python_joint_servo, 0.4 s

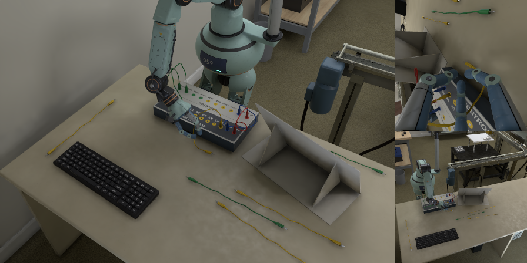R joints 1 55 100 -105 -51 -146, 487 179 92, 2 75 -66, -18 -65 -74, 16, tips 0 -16 147, 14 8 147, -14 8 146. Torso joints 311. Base. Camera 1336 759 1147, -58 -39 -71, -56 83 0
arm.servo_j([0.019, 0.966, 1.754, -1.841, -0.897, -2.549])
arm.gripper.move(0.016)
arm.move_thumb(0.000, -0.016, 0.147)
arm.move_index(0.014, 0.008, 0.147)
arm.move_middle(-0.014, 0.008, 0.146)
torso.move(0.311)
base.move(0.000, 0.000, 0.000)

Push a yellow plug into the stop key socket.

arm.servo_j([0.015, 1.060, 1.668, -1.870, -0.890, -2.714])
arm.gripper.move(0.017)
arm.move_index(0.015, 0.008, 0.147)
arm.move_middle(-0.015, 0.009, 0.147)
